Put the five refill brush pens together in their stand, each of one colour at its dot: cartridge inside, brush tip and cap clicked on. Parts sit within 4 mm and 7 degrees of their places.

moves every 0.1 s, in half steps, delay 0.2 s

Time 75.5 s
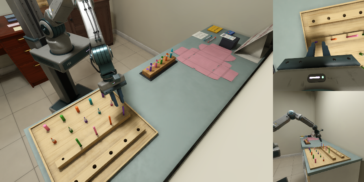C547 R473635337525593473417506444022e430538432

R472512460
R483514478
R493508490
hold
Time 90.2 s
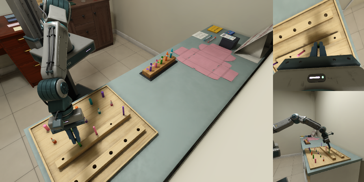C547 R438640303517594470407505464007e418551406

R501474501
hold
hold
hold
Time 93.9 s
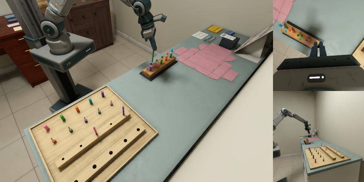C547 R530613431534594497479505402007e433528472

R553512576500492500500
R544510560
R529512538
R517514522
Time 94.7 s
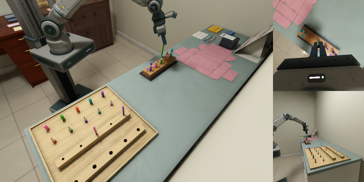C547 R546618453534594500486505401007e442537478

hold
R504508499
R507518499
R507522499
R503516500
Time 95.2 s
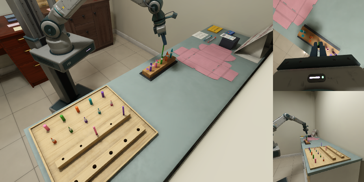C547 R547620453534594500486505401007e443538478

R500508500
hold
hold
hold
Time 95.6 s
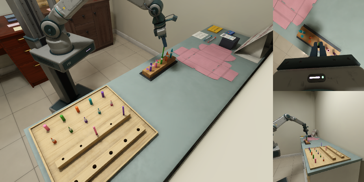C547 R548622453534594500486505401007e443539478

R497516500
R499536501
R500554500e512518508
R499562499
R499560499
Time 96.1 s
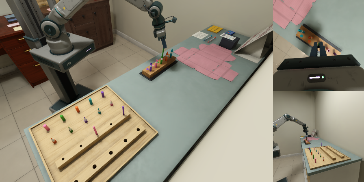C547 R547629453534594500486505401007e445542479

R501552499
R501538499
R501528501
R500514503
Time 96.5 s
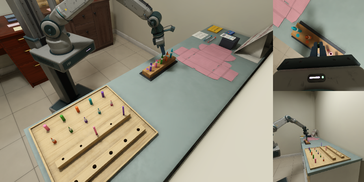C547 R548639453534594500486505401007e448546478

R499504501500500500516
hold
hold
hold
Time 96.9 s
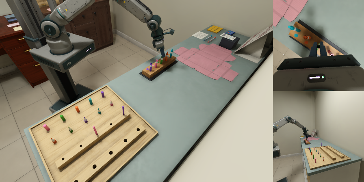C547 R547642453534594500486505401023e448546479

hold
hold
hold
hold
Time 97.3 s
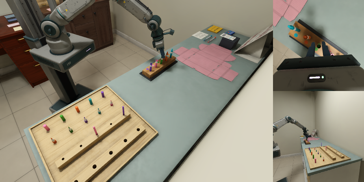C547 R548642453534594500486505401023e448546478

R501482499
R500464492
R486460472
R467470449500504500500
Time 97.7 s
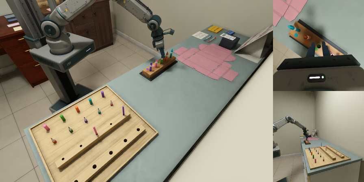C547 R548639453534594500486505401023e448545478

R451484425500508500500
R442494412500512500500
R435498402500516500500
R434496398500518500500
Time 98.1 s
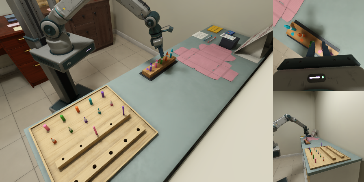C547 R538634438534594498481505402023e442537472

R437498398500520500500e476478468
R440502401500520500500
R440504401500522500500
R440500398500524500500
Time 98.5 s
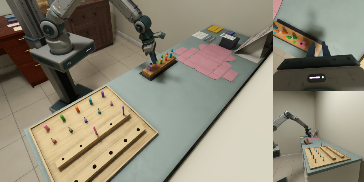C547 R526634420534594494469505405023e437532464

R437500401500526500500
R437500406499526501500
R435500405499524501500
R435500402500524500500
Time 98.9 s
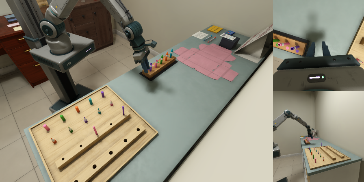C547 R510634397532594487451505413023e433530457

R433502402500526500500
R432502405500526500500e494504470
R435502405500526500500
R435504402500526500500
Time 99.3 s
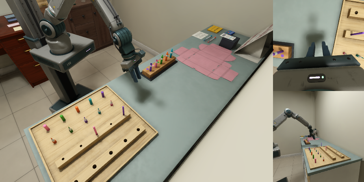C547 R497634379530594482438505422023e430529449

R438502402500524500500
R438500405500522500500
R437500406500522500500
R435502405500522500500
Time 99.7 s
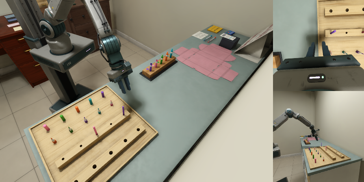C547 R483635359526594478425505435023e429532440

R434502403499520501500
R432500405499518501500
R432498405500516500500
R435498408500514500500
